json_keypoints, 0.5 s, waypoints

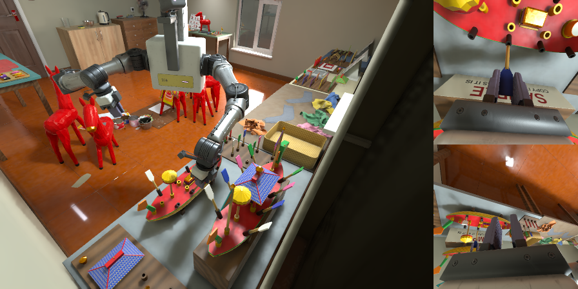R 473 -158 1080, -13 24 -96, -99 -14 10, 20. L 691 258 936, -7 -12 -99, -87 50 0, 23. Base. Camera 1232 348 1552, -78 -6 -62, -11 99 4
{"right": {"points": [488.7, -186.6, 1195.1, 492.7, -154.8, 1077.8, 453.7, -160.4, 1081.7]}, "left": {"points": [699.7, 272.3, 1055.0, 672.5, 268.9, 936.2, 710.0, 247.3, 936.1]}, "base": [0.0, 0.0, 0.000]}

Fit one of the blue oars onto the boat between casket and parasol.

{"right": {"points": [488.5, -186.4, 1194.9, 492.8, -154.6, 1077.6, 453.2, -160.2, 1081.5]}, "left": {"points": [695.9, 268.7, 1046.9, 678.7, 259.6, 928.1, 696.3, 249.4, 928.0]}, "base": [0.1, 0.2, 0.000]}
